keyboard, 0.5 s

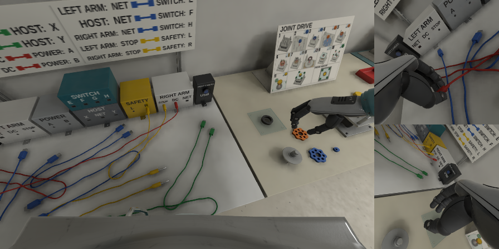R 356 374 250, 0 100 0, -77 0 64, 28, tips 16 26 125, 24 68 125, 6 69 125. L -615 500 75, 0 100 0, 44 0 -90, 8, tips 15 -34 124, 24 -57 125, 7 -57 125. Base. Head 0 55. Camera 546, 0 82 57, 100 0 0

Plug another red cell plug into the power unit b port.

L> d45 r39 w61 e30 j1 x8
